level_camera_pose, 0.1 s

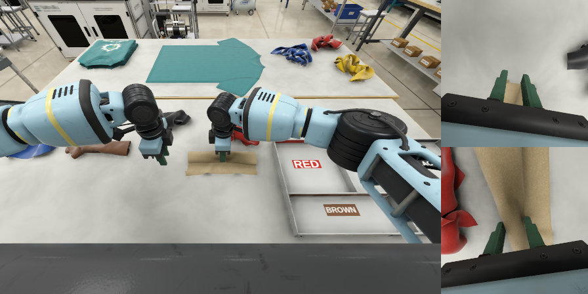R 8 513 369, 0 100 0, -1 0 -100, 36. L -180 453 312, 0 100 0, -1 0 100, 26. Base. Head 0 52. Camera 1360, 0 79 62, 100 0 0
R502628342500600500499500400036 L455613328500600500499500600026 B500500500 E500500

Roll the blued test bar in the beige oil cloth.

hold
